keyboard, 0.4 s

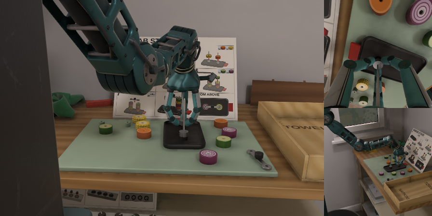R 62 285 840, 0 100 0, -17 0 -99, 19, tips 0 -17 152, 15 9 152, -16 9 152. Camera 331, 0 28 96, 100 0 0

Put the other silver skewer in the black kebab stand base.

> e1 thumb 0 -17 8 index 20 11 11 middle -20 15 12
